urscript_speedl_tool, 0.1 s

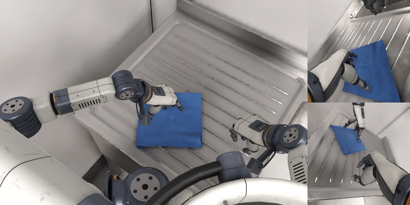R 203 763 311, 0 100 0, -55 0 83, 14, tips 15 26 124, 15 67 126, 6 43 74, -10 40 66, -21 39 59. L -7 807 435, -2 100 -1, -94 -2 -35, 72, tips 15 12 123, 15 -105 124, 6 -43 74, -10 -40 66, -22 -39 59. Camera 846, -4 86 51, 100 5 0

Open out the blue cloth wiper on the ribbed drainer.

speedl(in_tool([-0.005, -0.015, 0.007, 0.00, -0.01, -0.07]), a=5) # right
rq_move(217) # right
set_thumb([0.000, 0.000, 0.000]) # right
set_index([0.000, 0.000, 0.000]) # right
set_middle([0.000, 0.000, 0.000]) # right
set_ring([0.000, 0.000, 0.000]) # right
set_little([0.000, 0.000, 0.000]) # right
speedl(in_tool([0.013, -0.008, 0.020, -0.05, -0.04, 0.09]), a=5) # left
rq_move(65) # left
set_thumb([0.000, 0.000, 0.000]) # left
set_index([0.000, 0.000, 0.000]) # left
set_middle([0.000, 0.000, 0.000]) # left
set_ring([0.000, 0.000, 0.000]) # left
set_little([0.000, 0.000, 0.000]) # left
